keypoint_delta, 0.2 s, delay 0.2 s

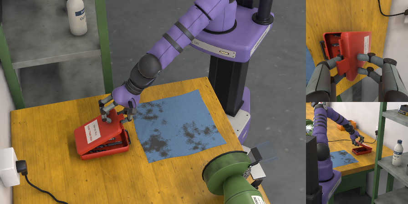R -159 1099 1016, -57 81 -14, -79 -59 -20, 2, tips 18 -11 132, 18 8 129, -18 8 130, -18 -10 132. Camera 1201, -1 71 71, 100 1 0

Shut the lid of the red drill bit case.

R492517498508505500500501498t500499500i500501500m500501501r500499501
